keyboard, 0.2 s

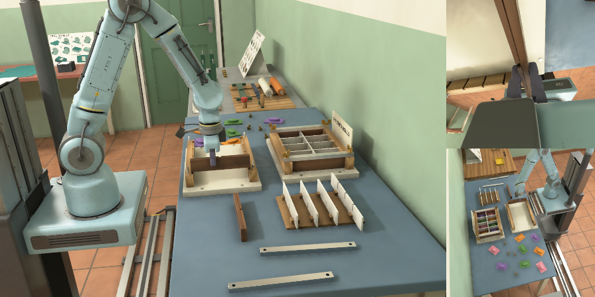R -64 508 1123, 0 100 0, 6 0 -100, 13. Base. Camera 603, -3 39 92, 100 7 0

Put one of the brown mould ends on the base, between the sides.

> f5 x13
